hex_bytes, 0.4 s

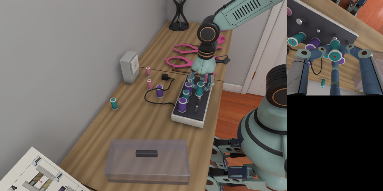R 197 541 606, -1 100 0, -42 -1 -91, 24, tips 0 -21 146, 18 10 146, -16 9 145. Base. Camera 716, -6 69 72, 100 9 0

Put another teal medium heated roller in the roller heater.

82A7E9867800800800EEE8007CE81A85A8238337AA82483C800800800
